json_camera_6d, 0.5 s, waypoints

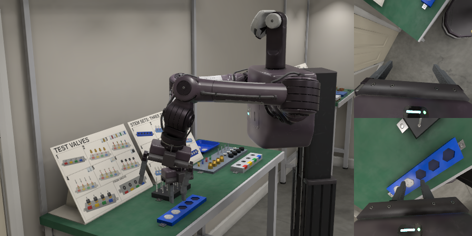R 3 299 1638, 2 97 22, 90 -11 42, 39. L -41 186 1243, -22 92 33, 97 23 3, 110. Base. Camera 1519, -2 -97 -22
{"right": {"position": [0.003, 0.299, 1.638], "rotation": [-0.433, -0.193, 0.881, 0.901, -0.109, 0.419], "gripper": 0.039}, "left": {"position": [-0.041, 0.186, 1.243], "rotation": [0.051, -0.332, 0.942, 0.973, 0.229, 0.028], "gripper": 0.110}, "base": [0.000, 0.000, 0.000]}

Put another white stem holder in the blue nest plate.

{"right": {"position": [0.079, 0.246, 1.802], "rotation": [-0.250, -0.209, 0.946, 0.968, -0.077, 0.239], "gripper": 0.039}, "left": {"position": [-0.041, 0.185, 1.244], "rotation": [0.050, -0.330, 0.943, 0.973, 0.229, 0.028], "gripper": 0.110}, "base": [0.000, 0.000, 0.000]}
